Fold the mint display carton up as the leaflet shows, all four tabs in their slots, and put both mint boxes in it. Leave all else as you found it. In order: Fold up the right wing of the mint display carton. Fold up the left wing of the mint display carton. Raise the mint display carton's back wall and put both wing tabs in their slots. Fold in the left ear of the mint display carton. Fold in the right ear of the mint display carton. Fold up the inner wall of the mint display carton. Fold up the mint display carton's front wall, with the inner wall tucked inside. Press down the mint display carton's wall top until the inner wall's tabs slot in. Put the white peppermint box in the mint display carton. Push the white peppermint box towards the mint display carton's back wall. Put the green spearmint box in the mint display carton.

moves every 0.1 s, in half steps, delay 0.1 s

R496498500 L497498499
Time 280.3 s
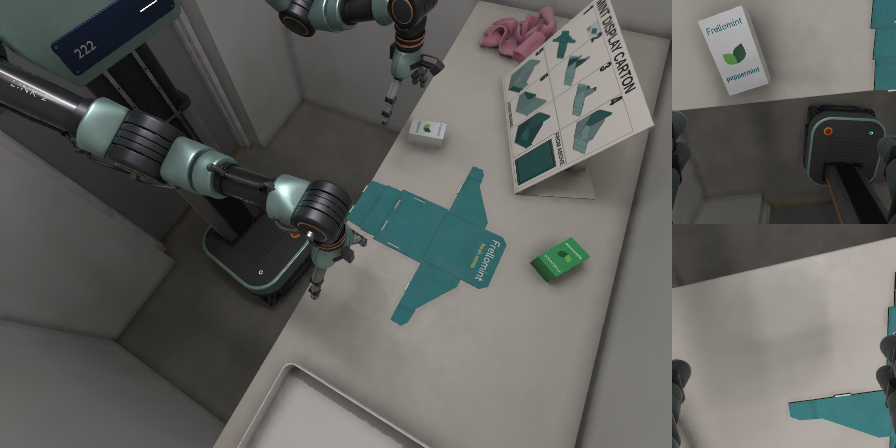C563 R487665306500600500561500579126t500425646i512574647m488574647e414603337 L529655409500600500439500421126t500575645i512426647m488426647e469622456

hold
hold
L496496501
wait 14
R493498494500504500500t500501500i500499500m500499500 L493500494498502501500t500499500i500501500m500501500
R478506466498524501500t500505500i500495500m500495500 L475510465488518503500t500497501i500502501m500502501
R460514438498546501500t500509500i500491500m500491500 L456522434476534505500t500491503i500507502m500507502
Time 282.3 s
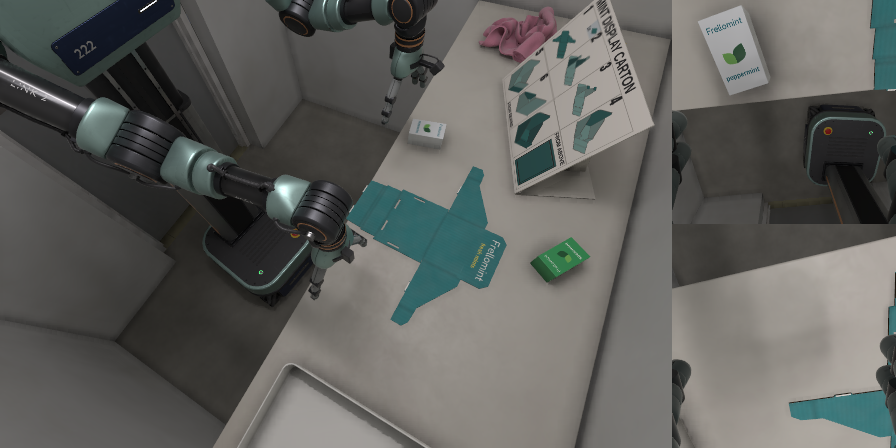C563 R486666304500600500564500577126t500426646i512573647m488573647e413603336 L528656408499600498437498422126t500574646i512427647m488427647e468623455

R458514439498554501500t500504501i500498501m500498501 L446524418472542505500t500495500i500505500m500505500
R466510453500554500500t500509503i500494502m500494502 L442518415470542506500
R471508466500552500500t500504499i500495499m500495499 L443514422467542503500t500500498i500502499m500502499
R475508469500552500500t500508499i500491499m500491499 L442512426465542499500t500495499i500503499m500503499
R473506470500552500500t500506498i500493498m500493498 L442510426464542495500t500497500i500504500m500504500
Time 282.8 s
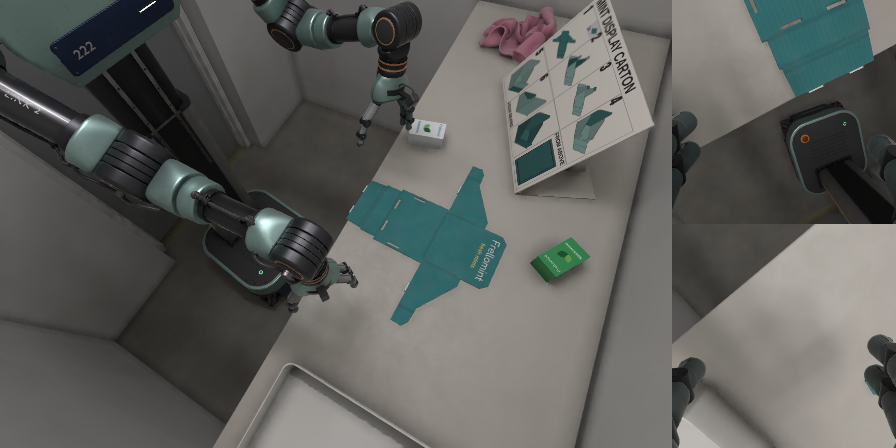C563 R477669291499600499593501536108t500437647i512562648m488562648e408606329 L513662385490595472413478456118t500568646i512433647m488433647e458629449

R471506471499550498500t500507499i500490499m500490499 L442510426461544490500t500493500i500507500m500507500
R470506469499550498500t500506500i500489500m500489500 L442510426459544484500t500493500i500504500m500504500
R470506469500550500500t500506500i500493500m500493500 L442510424458546480500i500507500m500507500
R470506469500552500500t500507500i500495500m500495500 L439512423459546478500t500493500i500504500m500504500
R470506469500552500500t500507500i500492497m500492497 L438514426459544478500t500493500i500508500m500508500
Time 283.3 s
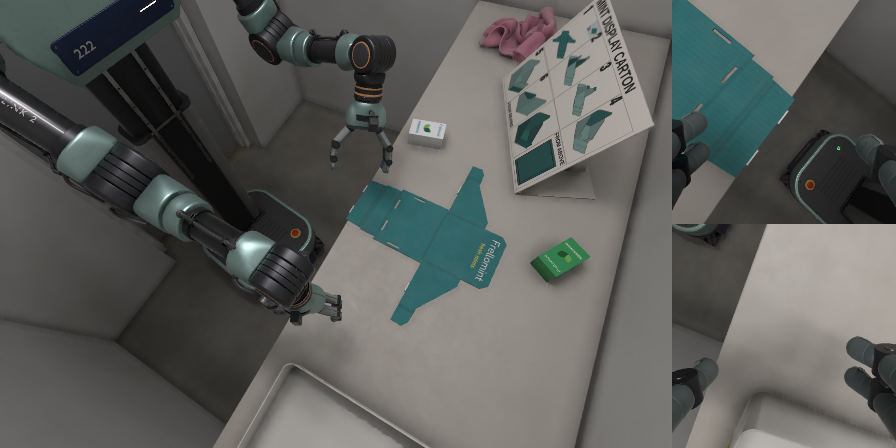C563 R471671283499600500600501493087t500446646i512550647m488550647e405609325 L499664366484583447402481500102t500559646i512440647m488440647e447633445

R471504471499550498500t500508499i500488491m500488491 L439512428458540482500t500493500i500504500m500504500
R471504471499552498500t500508495i500487486m500487486 L436512427460538486500t500494500i500507500m500507500
R471504471500550500500t500508493i500494492m500494492 L436506431461532490500t500494500
R472502473500548500500t500507491i500496493m500496493 L437502439465528493500i500504500m500504500
R483500483500530500500t500505493i500498496m500498496 L460498464479516496500t500501500i500504500m500504500
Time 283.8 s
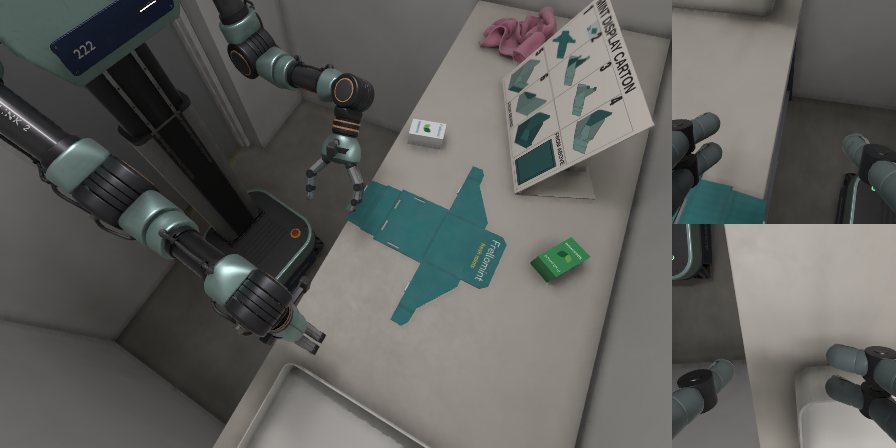C563 R464673275500600500584500446059t500458642i512534635m488534635e399611321 L481667344472562427408504539083t500549646i512449647m488449647e435635437

Rt500503495 Lt500501500i500504500m500504500
R499498503t500502496 L496498501t500499500
Rt500503496 Lt500497500i500503500m500503500
Rt500503499i500499500m500499500 Lt500491500i500508500m500508500
Rt500503501i500497499m500497499 Lt500500499i500501500m500501500
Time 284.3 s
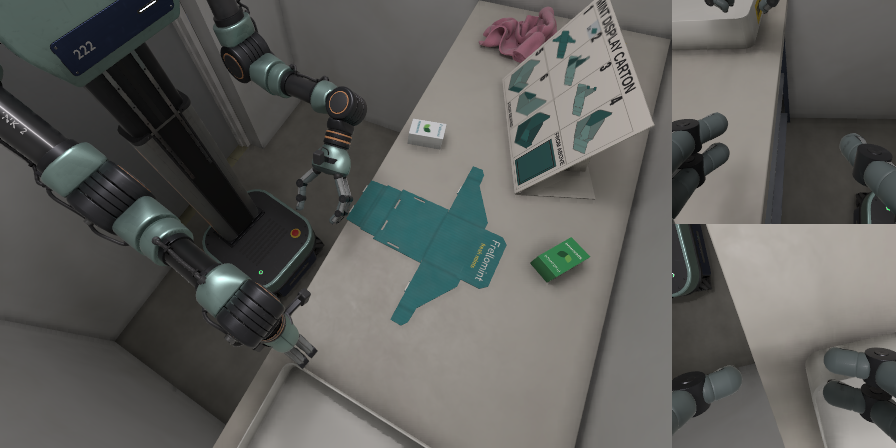C563 R462674273499600500576500435049t500466632i512532631m488532631e398611319 L476667340467555423411510545075t500547646i512454647m488454647e432635434

R496496501t500501498i500500499m500500499 Li500498500m500498500
R495496504t500500498i500501500m500501500 L499496503t500504500
R497496503t500499498
R499496503
Rt500500499
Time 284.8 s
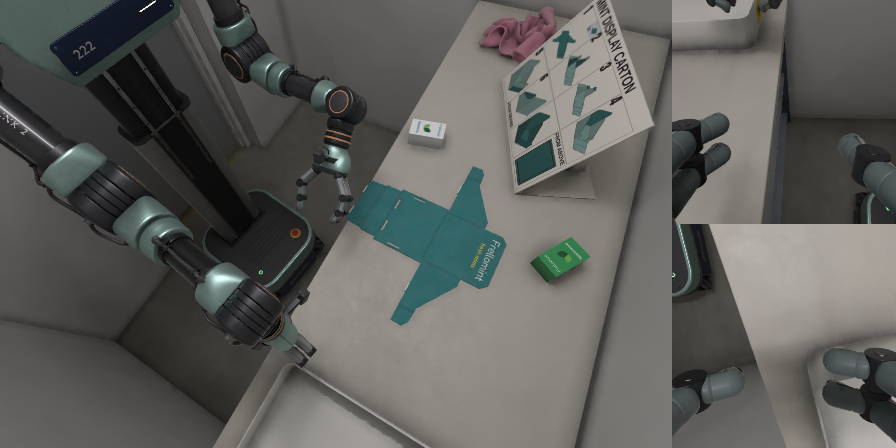C563 R462674273499600500576500435048t500467630i512532630m488532630e398612320 L476667340467555423411510545076t500547646i512454647m488454647e432635434

hold
B503502502
B512509509
B524518517
B535525524
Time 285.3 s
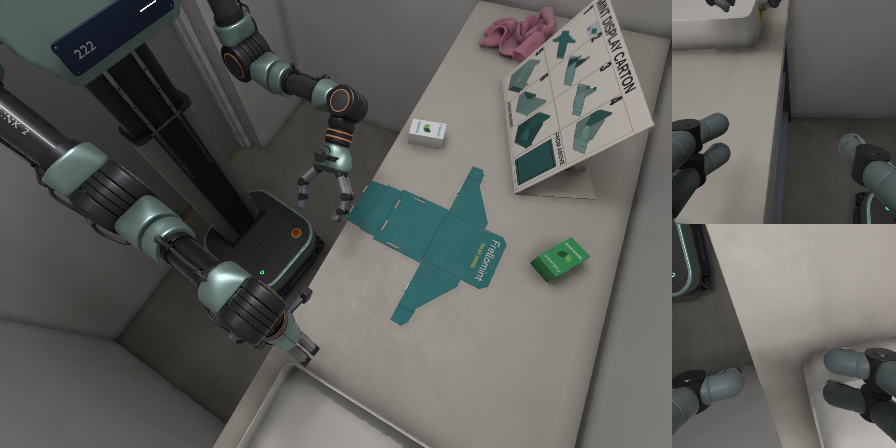C563 R464673274500600500577500436048t500467629i512532631m488532631e402612320 L478666341469556423411510544076t500547646i512454647m488454647e435635435

B542531530
B545534533
B543532531
B537527527
B528521521
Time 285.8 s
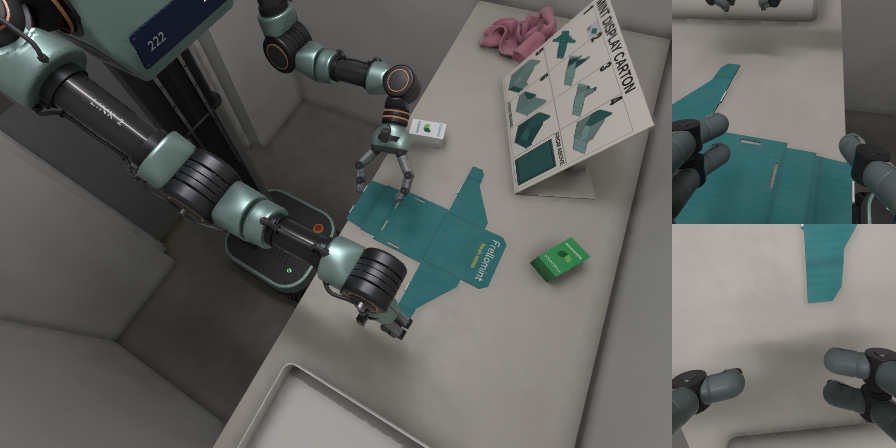C563 R509674285499600500583501445048t500467629i512532631m488532631e439612323 L515668353476555420406509534076t500547646i512454647m488454647e459635441

B516512512
hold
hold
hold
hold
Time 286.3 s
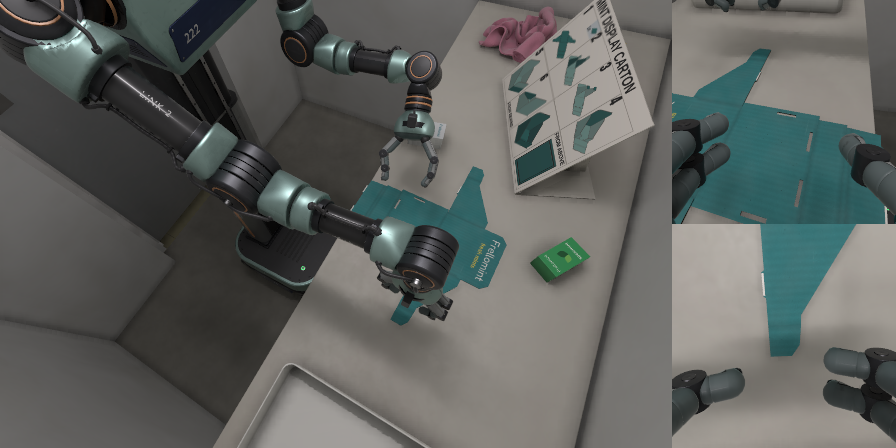C563 R523673290499600500586500448048t500467629i512532631m488532631e452612326 L526667359480555419405510530076t500547646i512454647m488454647e467636445

hold
hold
hold
hold
hold
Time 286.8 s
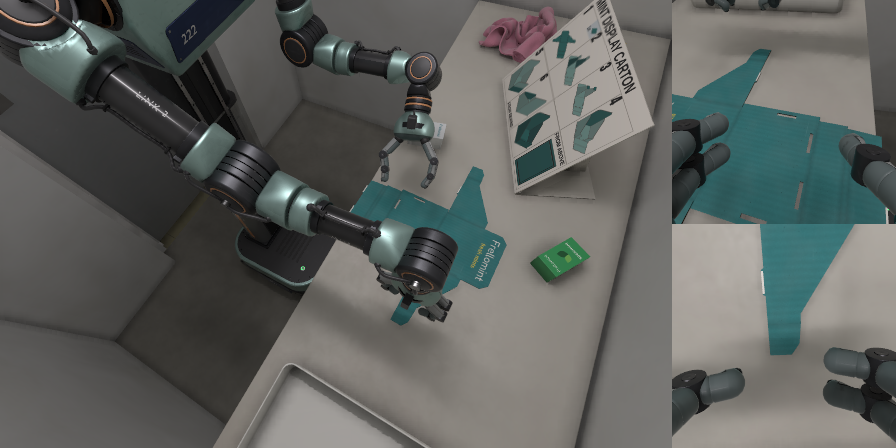C563 R523674290499600500586501448048t500467629i512532631m488532631e452612326 L527667359480555419405510530076t500547646i512454647m488454647e468635445

hold
R498500500 L498502500
R500512502e503508497 L500512502e504512499
R500524502e503524497 L500524502e504528499
R498528502e502530500 L500528500e504532499
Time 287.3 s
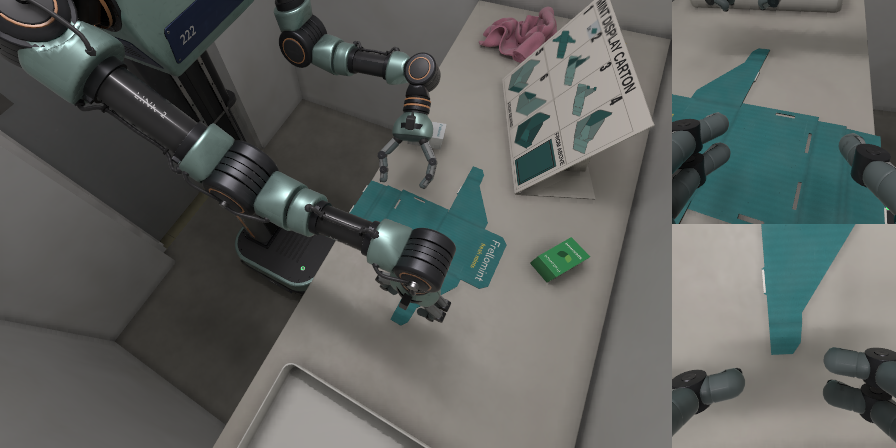C563 R523675290500600500586500448048t500467629i512532631m488532631e452613326 L526668359480555419405510530076t500547646i512454647m488454647e468636445

R498516500e502518498 L498516500e503522497
hold
R496498501
hold
hold
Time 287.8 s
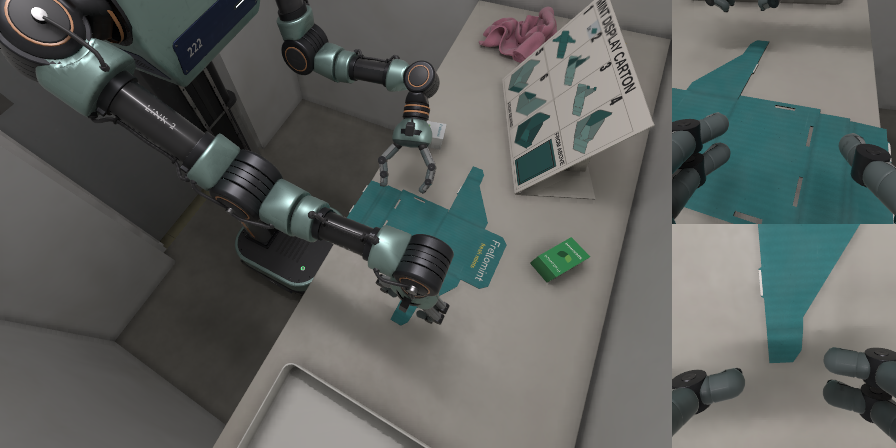C563 R523679290499600500586500448048t500467629i512532631m488532631e452618326 L526672359480555419405510530076t500547646i512454647m488454647e468641445

hold
E493501
E474505
E450510
E438512
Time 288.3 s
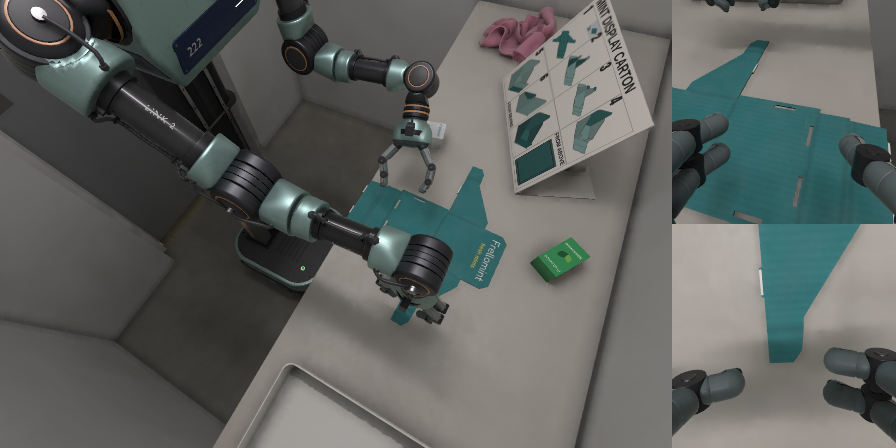C563 R523679290499600500586500448048t500467629i512532631m488532631e452618326 L526672359480555419405510530076t500547646i512454647m488454647e468641445

E447510
hold
hold
hold
hold
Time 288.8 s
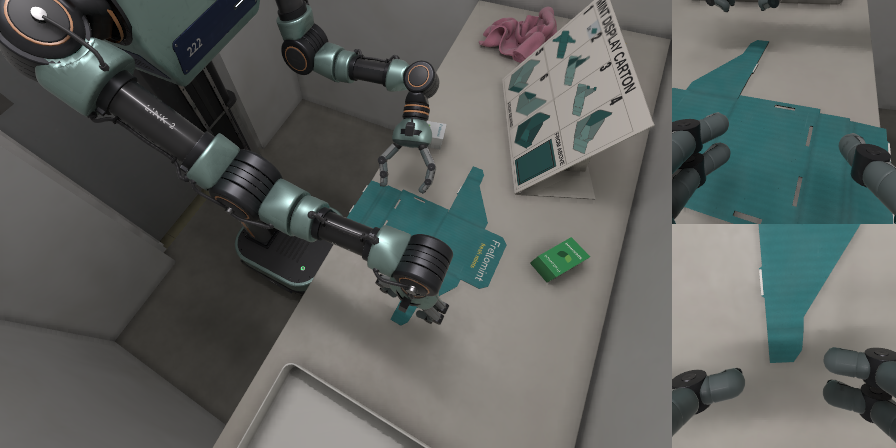C563 R523679290499600500586500448048t500467629i512532631m488532631e452618326 L526672359480556419405510530076t500547646i512454647m488454647e468641445

hold
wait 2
R495522498
R493544495
R492552493499502498500
R495550491
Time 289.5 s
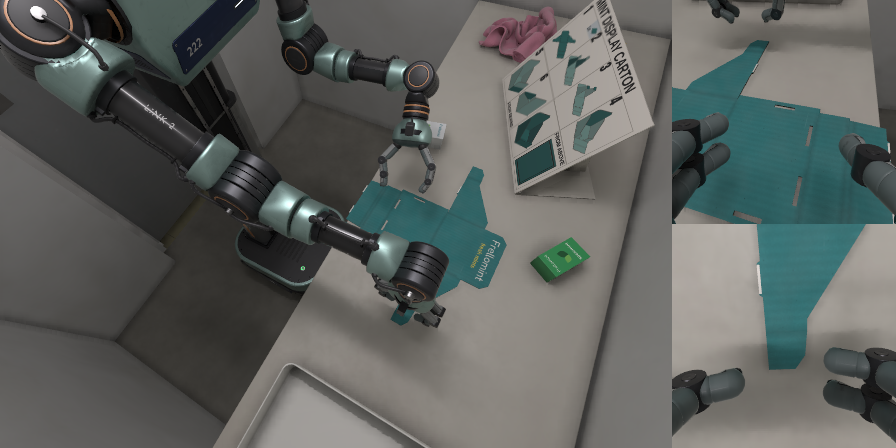C563 R522686289499600500586500448048t500467629i512532631m488532631e452617325 L526672359480555419405510530076t500547646i512454647m488454647e468641445

R495548496
R497540499
R496530502
R495522503
R496516502
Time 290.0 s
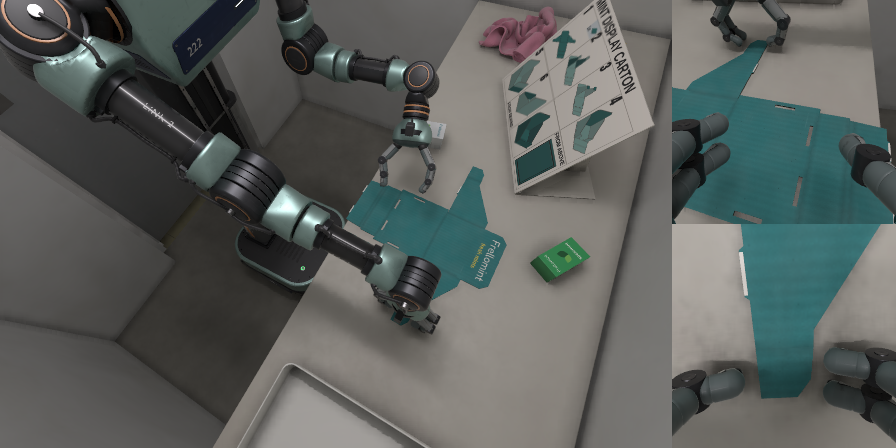C563 R522698288500600500585500448048t500467629i512532631m488532631e455613323 L526672359480556419405510530076t500547646i512454647m488454647e468641445

R496512502
R496506502
hold
hold
Rt500503501i500496501m500496501
Rt500511501i500489501m500489501
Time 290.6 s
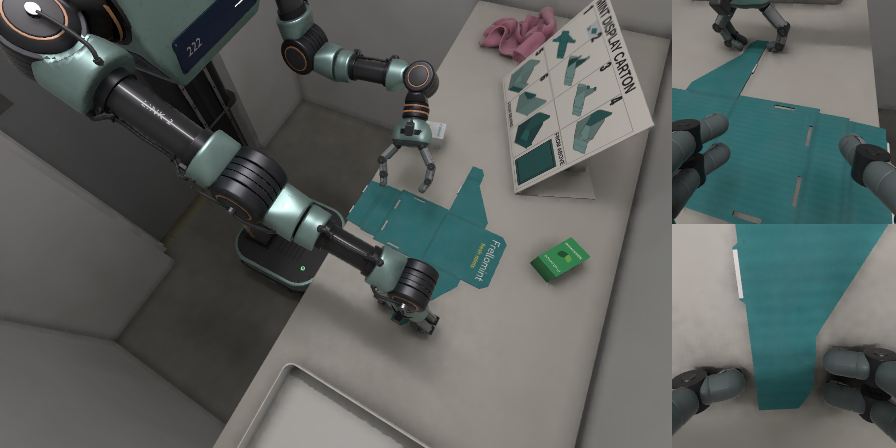C563 R522700288500600499585499448047t500467629i512531630m488531630e456611322 L526672359480555419405510530076t500547646i512454647m488454647e468641445

Rt500504499i500497499m500497499
Rt500509496i500492497m500492497
Rt500509496i500492497m500492497
R495498503t500507498i500494499m500494499
Ri500493499
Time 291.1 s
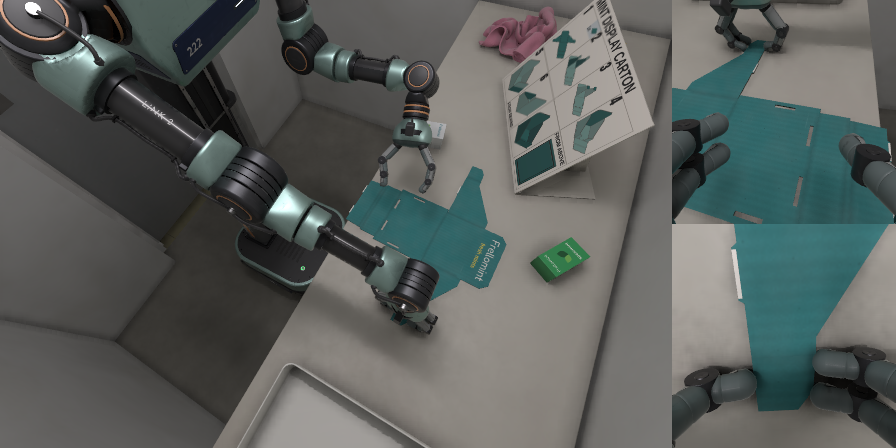C563 R522700288500600499585499448032t500475628i512525629m488523629e456612322 L526672359480555419405510530076t500547646i512454647m488454647e468641445

Rt500508497i500492498m500494498
Rt500509496i500491497m500493497
R489498508500498500500t500510496i500490497m500492497
R478494519500496500500 L499502498
R473496526500496500500 L492522490
R472496529500496500500t500512494i500489496m500490496 L488542482
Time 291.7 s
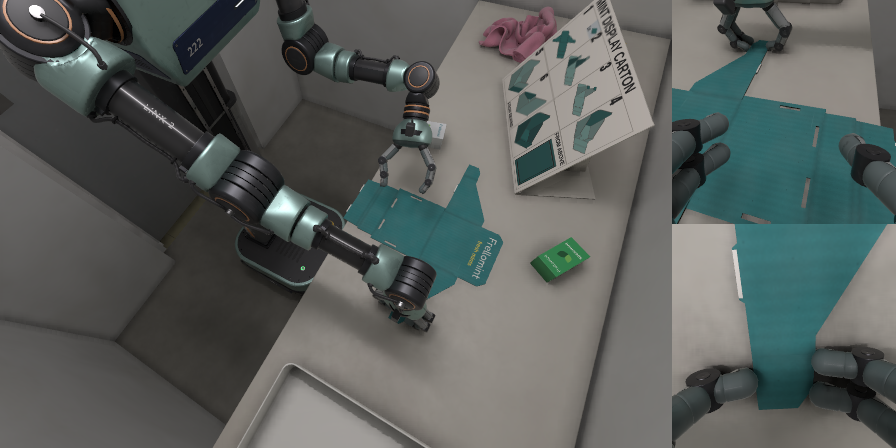C563 R520700290500600499586499449032t500475629i512524630m488523630e452617325 L526673358480556419405510530076t500547646i512454647m488454647e468641445

R475496525500494500500 L488554477499500498500
R481498519t500513494i500488496 L490550478
R488498511 L493530488
R496498505 L496508497
hold
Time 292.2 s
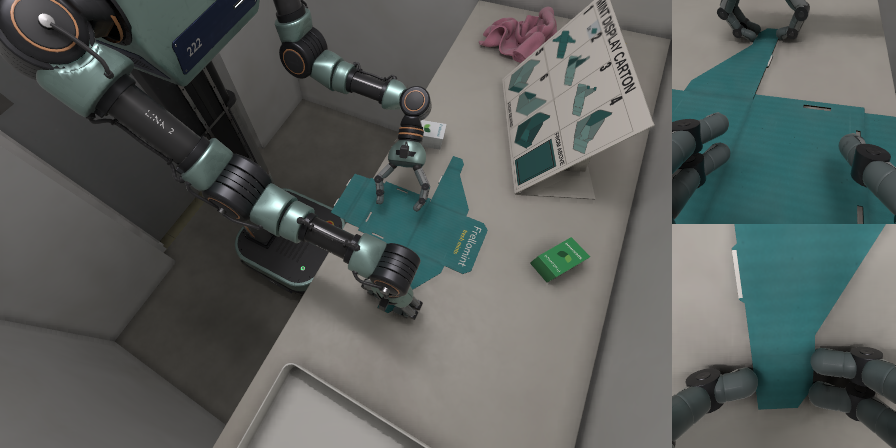C563 R514700295500600499587499452031t500475630i512524631m488523630e445626331 L524685353480555419405511530076t500547646i512454647m488454647e467641440

hold
hold
hold
L499514503
L498532505500502500500
L498538505
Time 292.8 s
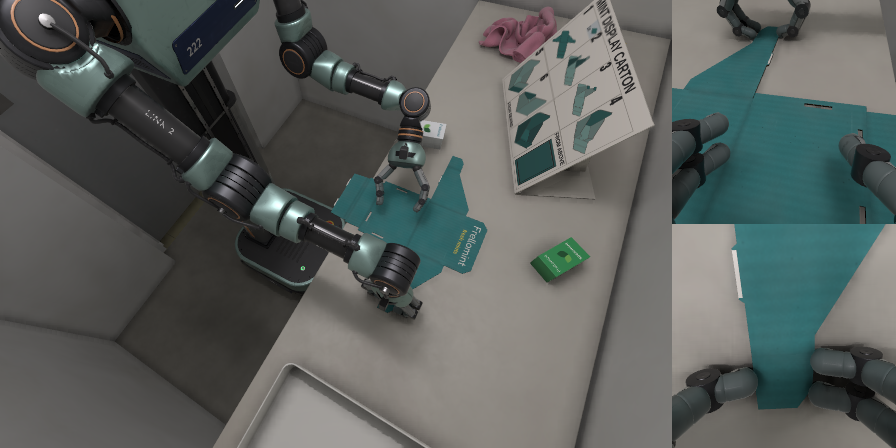C563 R514700295500600500587500452031t500475630i512524631m488523630e445625330 L523688353480555419405511531076t500547646i512454647m488454647e468641441

L499534503
L498524501
L498514501
R496492502496500502500 L498506501
R496488502493500504500 L498506501
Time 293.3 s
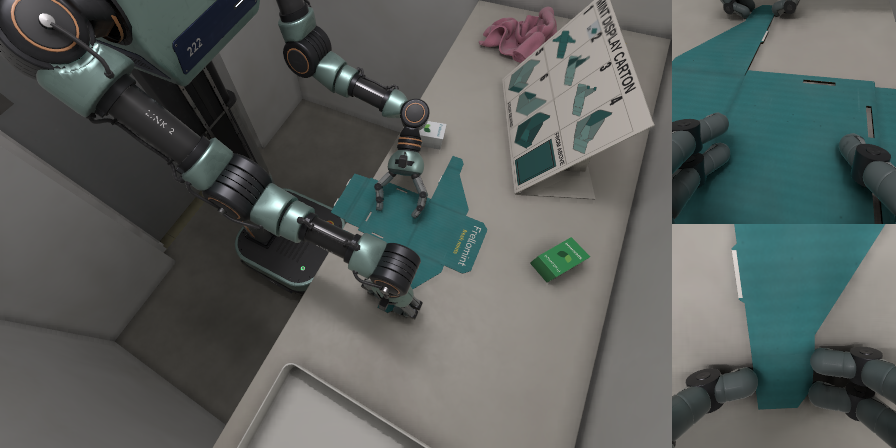C563 R514699295500600499587500452031t500475630i512524631m488523630e445625331 L524694354479555419406510531077t500548646i512454647m488454647e470640440

R499482503488498507500 Lt500499500
R502474504484498509500
R503466505482500510500
R504460507482500510500
R506460511484500509500
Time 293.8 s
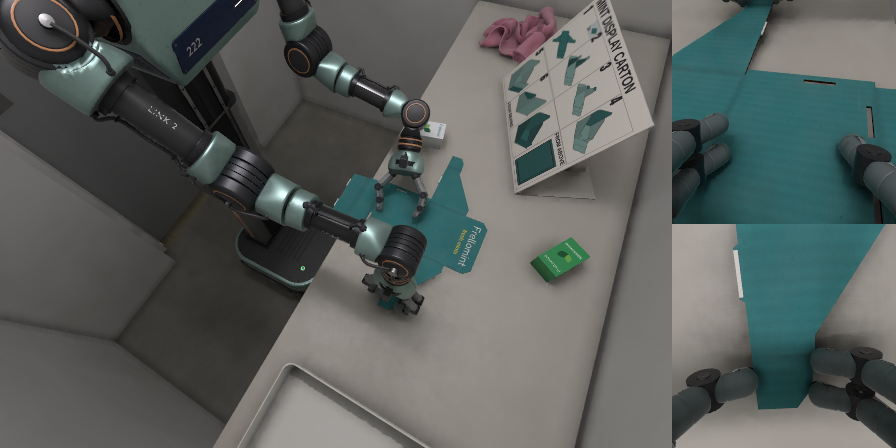C563 R514694296494599487588499452031t500475630i512524631m488523630e447625335 L524694354479555419405510531077t500548645i512454647m488454647e470640440

R506464511486500508500
R504476507
R502490504
hold
hold
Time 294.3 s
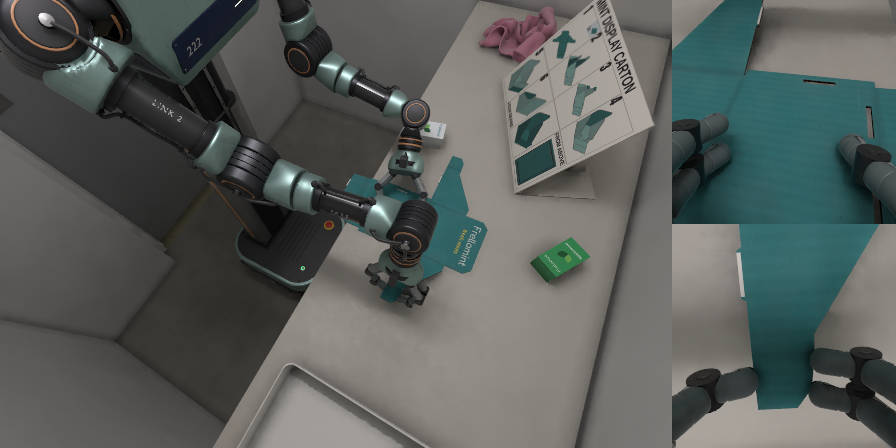C563 R516687297489597478588499452031t500475630i512524631m488523630e449624340 L524694354479555419405509531076t500548645i512454647m488454647e470640440

Lt500498500
hold
R500498500
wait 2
R501486506502500499500
R504474511504500498500t500510495i500491496m500492497
R501480511t500504498i500497499m500497499
Rt500499500i500501500m500501500
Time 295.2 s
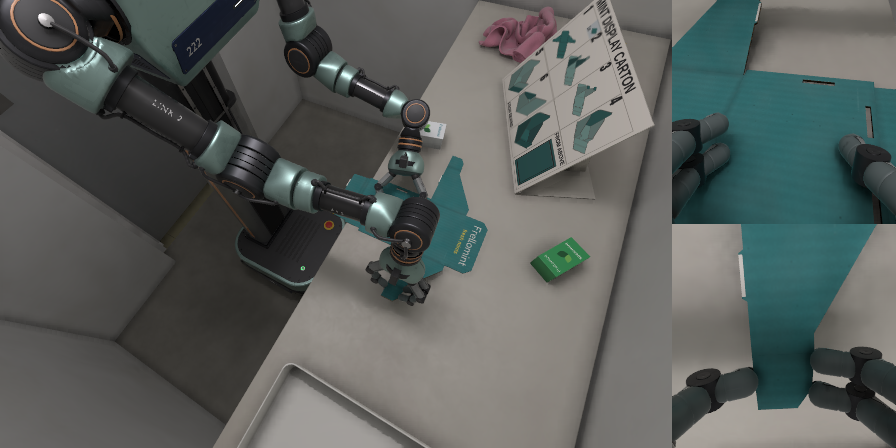C563 R517684299490597479588499452031t500475630i512524631m488523630e449624341 L524694354479555419405509531076t500547645i512454647m488454647e470640440

R499498503t500498500i500502500m500502500
Rt500496500i500504500m500504500
Rt500491501i500509501m500509502
hold
hold
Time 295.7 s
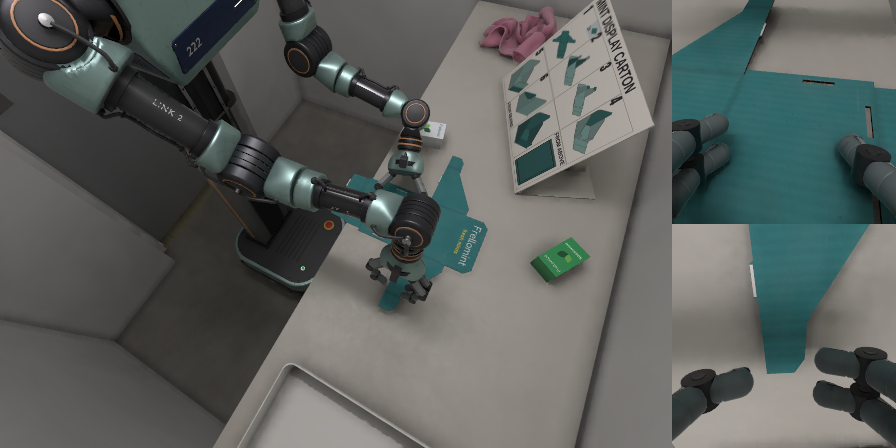C563 R517684299489597480588500452040t500471630i512528631m488527631e450624341 L524694354479555419405509531076t500547645i512454647m488454647e470640440

Ri500502500m500503500
hold
R497502499502500499500t500499501i500501501m500502501 Lt500499501
R494522494511500494500
R490542490521500488500
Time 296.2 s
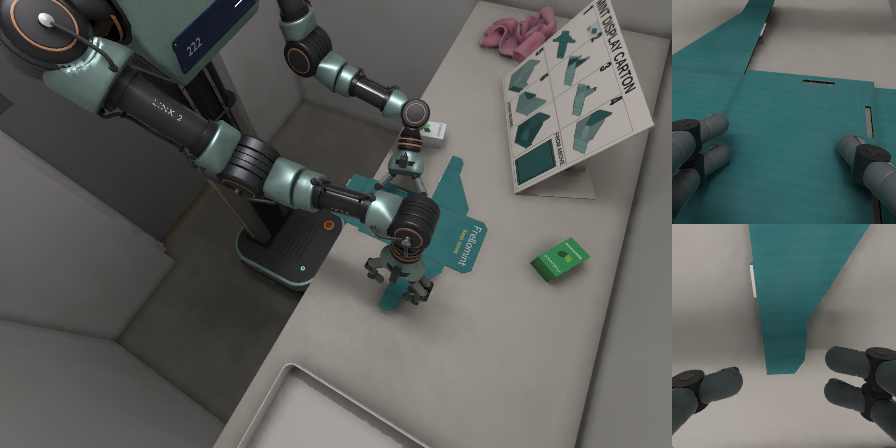C563 R517684299490598481588499452051t500465631i512534632m488533632e449624341 L524694354479555419405509531076t500547646i512454647m488454647e470640440

R489552483526500486500t500500501
R492550481525500487500t500503498i500497498m500497498
R495544487514500492500t500503499i500498500m500498500 Lt500499500
R497536495t500503498i500497498m500497498
R498520501501500497500t500510499i500490499m500490499
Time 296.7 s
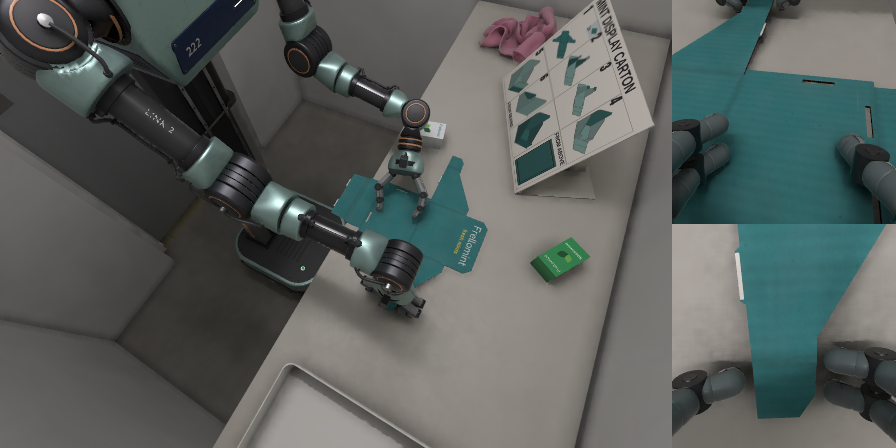C563 R515699296499600499588501452047t500468630i512532632m488532632e446625331 L524694354479555419405509531076t500547646i512454647m488454647e470640440

Ri500489499m500489499
R499496503t500509499i500488499m500488499
R502490508t500511500i500487500m500487500
R507474512507500496500t500508500i500495500m500495500 Lt500499500
R510458518512500493500t500506500i500495500m500495500
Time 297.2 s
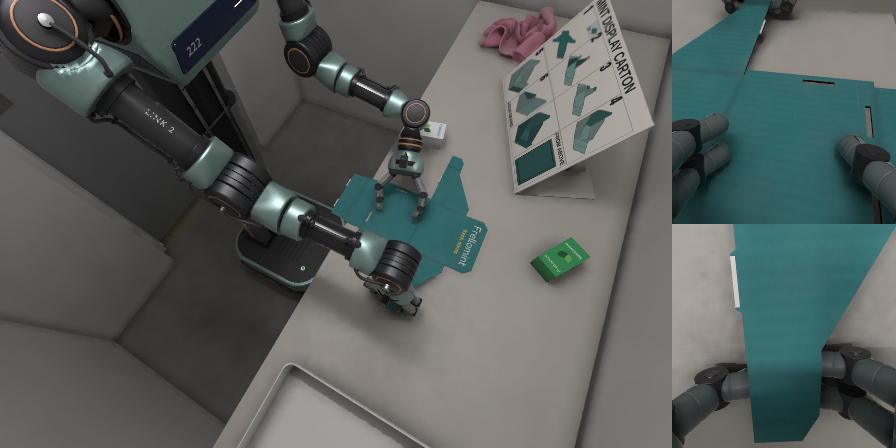C563 R516697297501600501588500452016t500483630i512516631m488516631e445625331 L524694354479555419405509531076t500547646i512454647m488454647e470640440

R512454521514500492500t500496499i500498499m500498499
R513458527514500492500t500500497i500493497m500493497
R514458529514500492500t500506495i500489495m500490495
R516456533516500491500t500510494i500488494m500489495
R518456538518498490500t500508496i500492496m500493497
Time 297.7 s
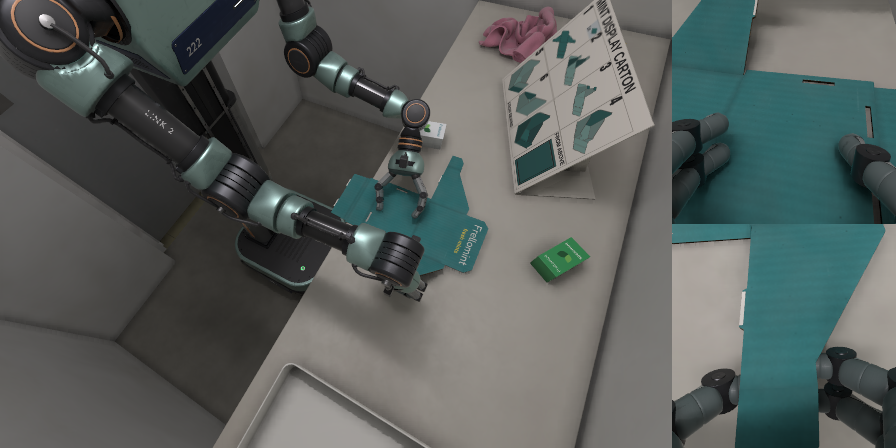C563 R520685305509598515587499451001t500488625i512506627m488506627e444626332 L524694354479555419405509531076t500547646i512454647m488454647e470640440

R520458541520498491500t500504500i500498500m500498500
R523462547524500489500t500496506i500509505m500508505
R527470549525500487500i500511506
R529480553526500486500i500511505
R530488554528500485500i500508503
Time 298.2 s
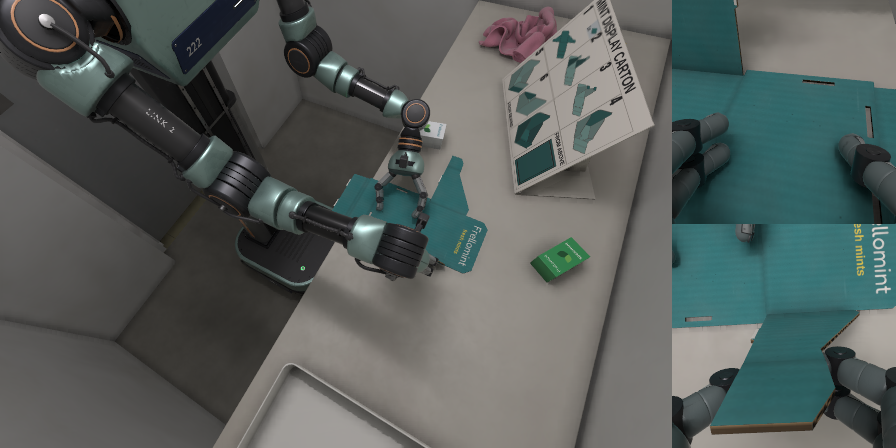C563 R527676318520591536588500452007t500487629i512513631m488511630e445626332 L524694354479555419405510531076t500547646i512454647m488454647e470640440

R529496557528500485500 Lt500499500
R525502550525500487500i500502501
R498502505511500494500
R469500448490500503500i500498499
R456508424475500513500i500497499
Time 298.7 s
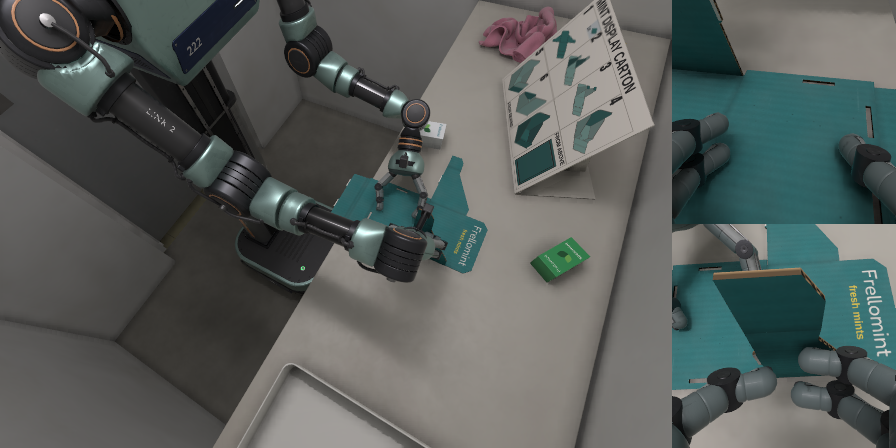C563 R530676324526584548588500452010t500487630i512517633m488512631e445626332 L524694354479555419405509531076t500547645i512454647m488454647e470640440

R454520420465500519500i500497499
R457536425463500520500i500497499
R463542436468500517500t500495500i500502499m500505500 Lt500499500
R474520457481500511500t500487500i500511499m500514500
R487494475t500496500i500503499m500504500 L498502501
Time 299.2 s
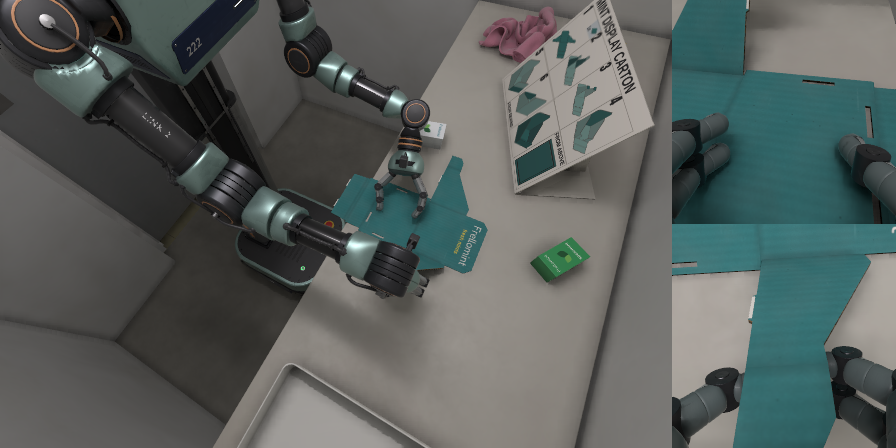C563 R519684303512597522588500452018t500482630i512517631m488516631e442627328 L524694353479555419405509531076t500547645i512454647m488454647e470640440

R491482484502500499500t500492500i500508500m500509500 L498496501
R490474485505500497500t500498500i500502500m500502500 L498486501
R490458485507500496500t500490501i500510500m500511500 L497458499
R491442487508498493500t500488505i500517509m500517509 L501438502503500496500
R491432484506480490500t500484512i500521515m500521515 L523456517517506493500t500496500i500503500m500503500
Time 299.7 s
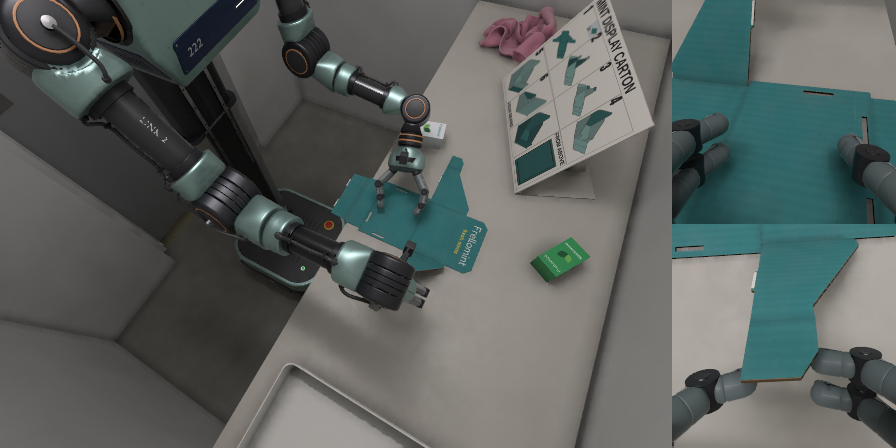C563 R517677299514596525588500452037t500473630i512526631m488526631e440626325 L524688353480556419406511531075t500546645i512454647m488454647e468640441

R496434493506462485500t500484514i500516513 L550482532533512489500t500497497i500503498m500503498
R512456530509468479500 L562490539536512487500t500495500i500503500m500503500
R525480571512482475500i500502502m500502502 L560490543535508485500t500490499i500508500m500508500
R526492593514492476500i500501501m500501501 L554488548533506484500t500499500i500501500m500501500
R522494599518500479500 L548484551530504484500t500496499i500504499m500504499
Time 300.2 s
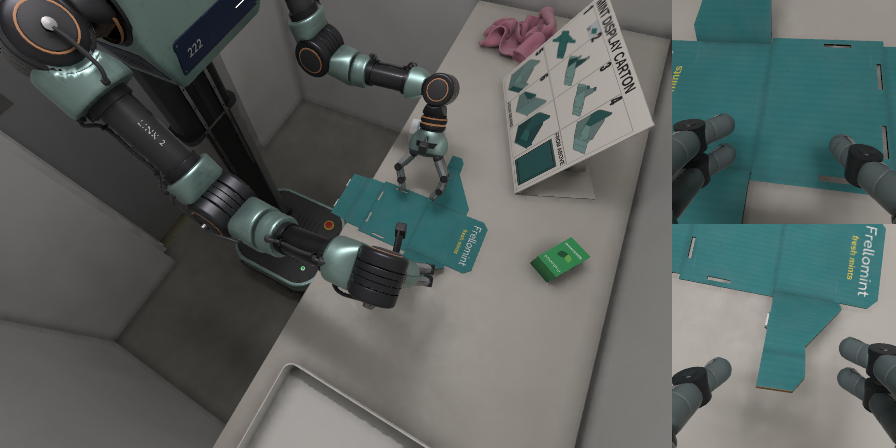C563 R520665307524590537595486473075t500454646i512546646m488546646e438627323 L538684363482578441410511542061t500538644i512460646m488460646e478638438

R518500595519504481500t500499499 L545486548528504485500t500504496i500499495m500499495
R514504593522508481500t500499500 L546488546529502486500t500500493i500501493m500501493
R512510589524512482500 L548492547532502487500t500500493i500501493m500501493
R509516584528514485500 L549496548532502487500t500498494i500503493m500503493
R500530580533520489500 L551500547533500489500t500498496i500503494m500503494
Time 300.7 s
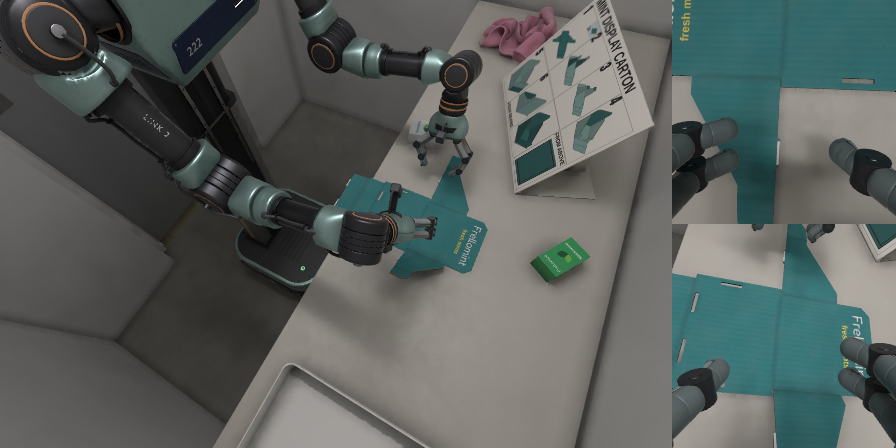C563 R525666333542575551589476462076t500453645i512546647m488546646e432635338 L552682377492594466412510547059t500538637i512463639m488463639e486635436

R489546576535524492500 L554502544535498490500i500504493m500504493
R477562563535526497500 L553502539538498491500t500499498i500503495m500503495
R472568545530526502500 L549502535537498493500t500498497
R480546522517516502500 L529500520526498497500t500497496
R492516507507506501500 L508498507511500499500t500498501i500502499m500502499
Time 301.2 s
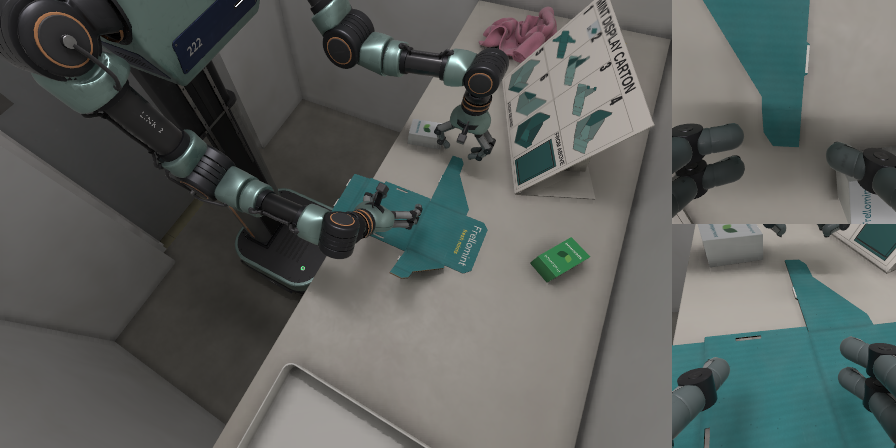C563 R522681350557557559577488437076t500453646i512546647m488546646e418641351 L566683389499600499412499548050t500534631i512468631m488468631e498626429

Lt500501502i500501500m500501500
R496498502 L498498501t500499499i500500501m500500501
R496502502 L498504501i500499500m500499500
R499530503 L496530500
R500558504 L496556500t500500499
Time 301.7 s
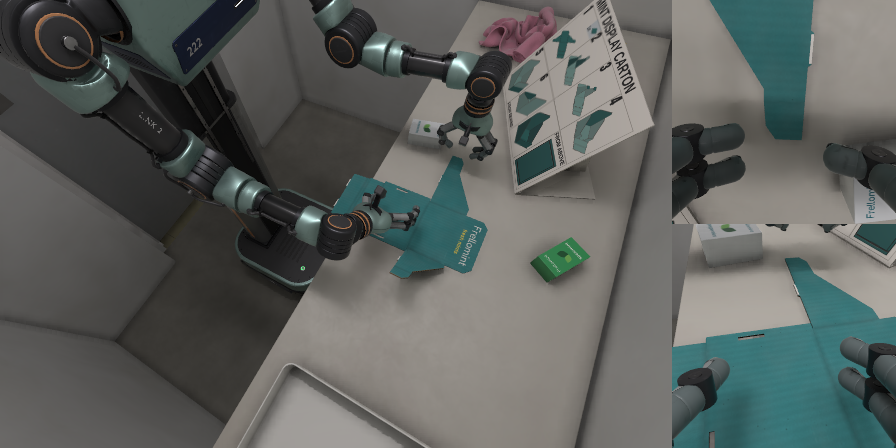C563 R522682350557556559577489437076t500453646i512546647m488546646e418641351 L567685389499600500412500548048t500533630i512468631m488468631e498626429

R501558502 L498558501499500498500
R500542500 L499544503
R497526499497500499500 L497530504
R496514500 L496520502
L498516501
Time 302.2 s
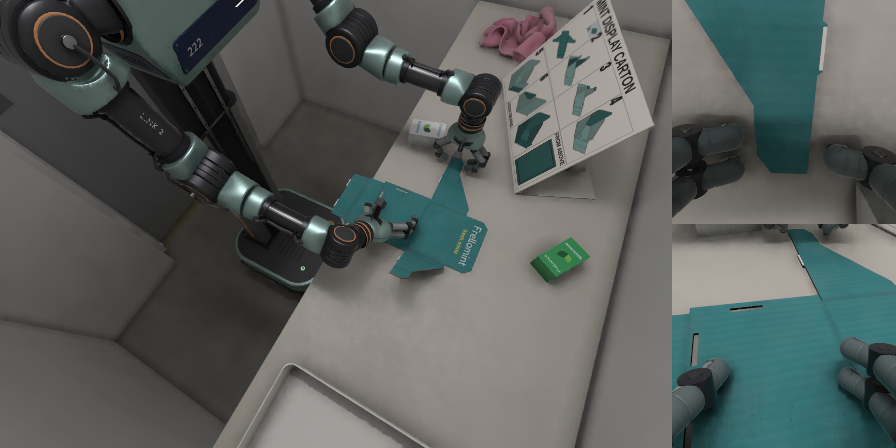C563 R522694351558556560577489437076t500453645i512546647m488546646e420640349 L566698389500600500412500548048t500533630i512468630m488468630e498626429

R497508499 L500514500
hold
hold
Lt500497500i500504500m500504500
Lt500489500i500512500m500512500
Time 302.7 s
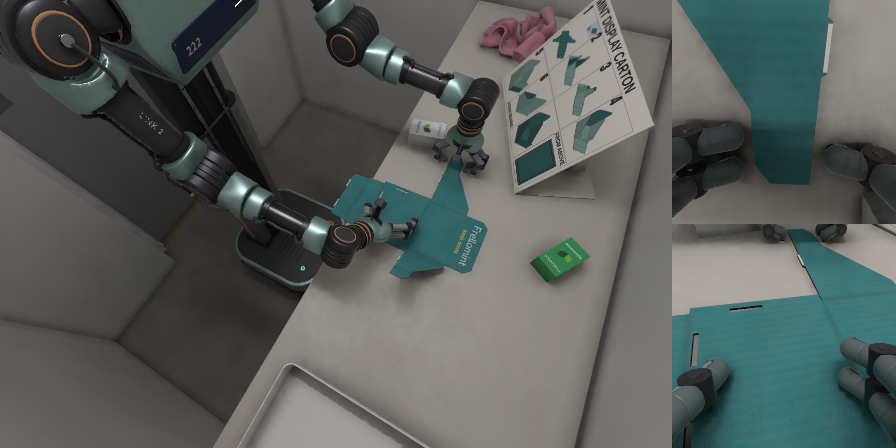C563 R522694351557556560577490437076t500453645i512546647m488546646e420640349 L566700389500600499412500548048t500533629i512468630m488468630e499625429

Lt500496500i500505500m500505500
Lt500495500i500505500m500505500
Lt500497500i500499500m500505500
Lt500497500
L496498500t500497500m500500501
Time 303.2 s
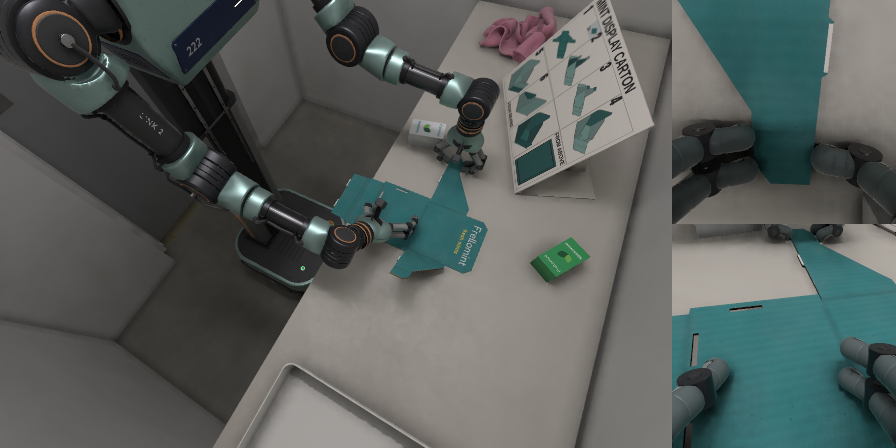C563 R522694351557556560577490437076t500453645i512546647m488546646e420640349 L566700389500600499412500548033t500525630i512474630m488477631e499625429

L496492500504500498500t500499498i500503499m500503498
L497484499507500496500m500503498
L498476496511500494500t500499499i500505499m500505498
L497470495514500492500t500497499
L496466493518500490500
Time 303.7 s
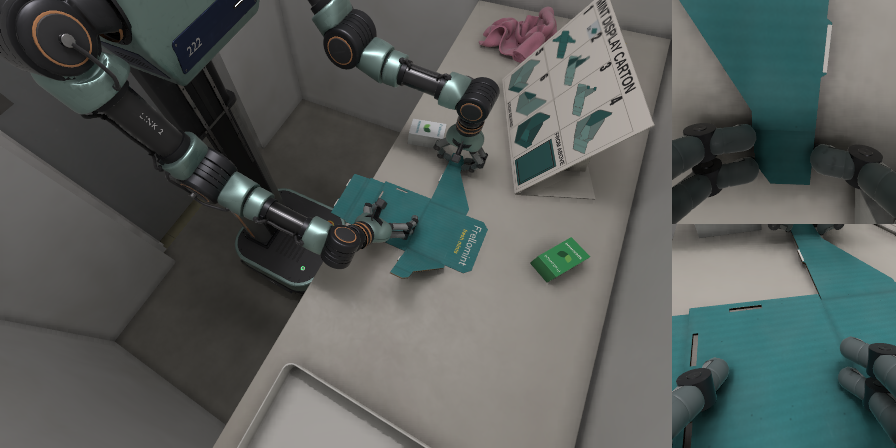C563 R522694351557556560577490437077t500453645i512546647m488546646e420640349 L566695389504600507412500548032t500525629i512475630m488477630e496626426

L495462491519500489500t500495499i500504499m500505499
L494460489518500490500t500495498i500505498
L493462488514500492500t500494497i500506498m500506498
L495474491t500493497
Lt500492497i500507498m500507498
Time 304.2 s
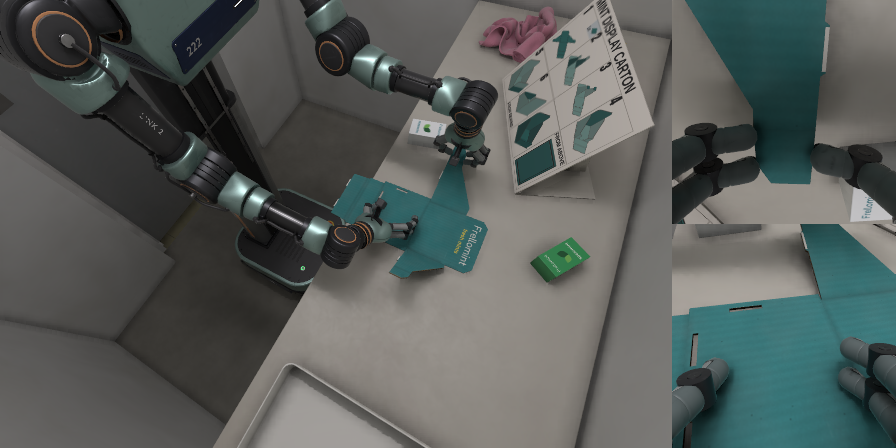C563 R522694350557556560577490437077t500453645i512546647m488546646e420640349 L565687387512597520412500548032t500525630i512476631m488477631e493625421

Li500507497
hold
L498496501t500491496i500508497m500508497
L495486496498500501500t500490495i500509496m500509496
Rt500501501 L493476492t500492496i500507497m500507497
L493480492498500501500t500497499i500502499m500502499
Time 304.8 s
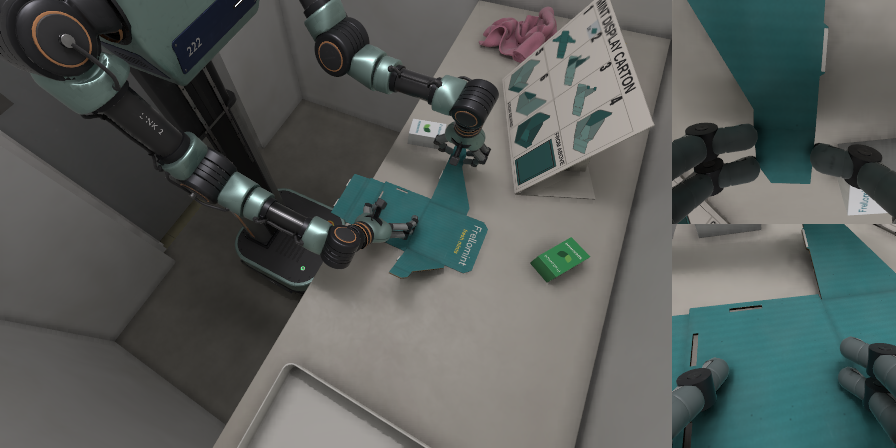C563 R522694350557556560577490437077t500453645i512546647m488546646e420640349 L565685386511597520412500548031t500525630i512476631m488478631e493625420

Lt500501500i500499500m500499500
Lt500502500i500497500m500498500
Rt500501500 Lt500506500i500494500m500493500
Lt500509501i500491501m500490501
hold
